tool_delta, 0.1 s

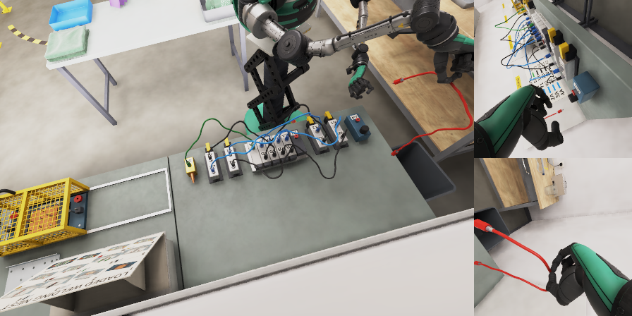R 533 503 454, 24 76 -60, 93 0 38, 0, tips 18 38 108, 20 53 109, 7 46 62, -10 43 56, -22 42 51. L 519 856 727, 49 28 -82, 86 0 51, 17, tips 17 -24 107, 17 -69 108, 6 -44 74, -10 -40 66, -21 -39 59. Base. Camera 992, -8 89 45, 100 9 0

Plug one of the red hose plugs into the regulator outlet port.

R521514480495501496500t501514491i502487491m500500500r500500500l500500500 L498490501502501500499t500500501i500500500m500500499r500500500l500500500 B500500500
